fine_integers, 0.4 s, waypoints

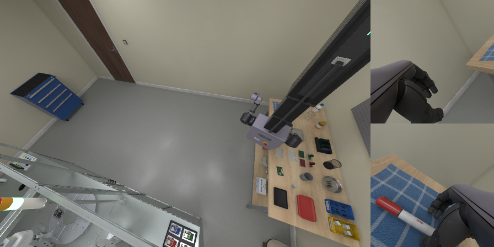R 726 -145 127, -3 8 -100, 95 33 0, 44, tips 15 18 124, 23 77 126, 5 76 125, -11 40 66, -27 37 60. L 543 268 261, 31 -1 -95, -95 0 -31, 29, tips 15 -25 125, 22 -69 125, 5 -68 125, -13 -70 122, -33 -69 109. Base. Camera -867 179 1594, 35 40 -85, 62 -78 -11
72612,-14486,12685,-17813,-25014,-779,4363,1478,1770,12433,2315,7656,12578,500,7609,12533,-1130,4014,6628,-2701,3749,5972,54276,26751,26129,-20564,20536,-3300,2882,1522,-2478,12452,2243,-6878,12527,500,-6842,12535,-1279,-6955,12174,-3276,-6941,10936,0,0,0

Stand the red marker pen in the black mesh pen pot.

72376,-14246,11210,-18030,-24871,-783,4388,1545,1739,12492,2343,7652,12581,500,7624,12537,-1131,4017,6697,-2708,3681,5972,54274,26766,26121,-20563,20535,-3298,2934,1533,-2478,12457,2248,-6851,12582,500,-6836,12538,-1314,-6947,12178,-3292,-6921,10935,9,-14,0
